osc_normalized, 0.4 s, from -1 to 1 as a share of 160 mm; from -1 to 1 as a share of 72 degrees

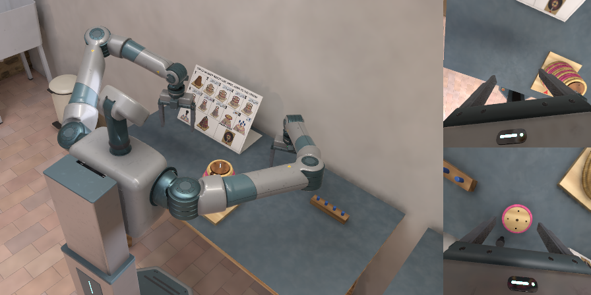R 692 -323 76, 0 0 -100, -28 96 0, 116. L 484 114 249, 0 0 -100, 36 -93 0, 120. Base. Camera -625 -791 1410, 64 39 -67, 55 -83 4

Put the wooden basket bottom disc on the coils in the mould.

[0.006, 0.004, -0.148, 0.000, 0.000, 0.000, -0.81, 0.000, 0.000, 0.000, 0.000, 0.000, 0.000, -0.87, 0.000, 0.000, 0.000]
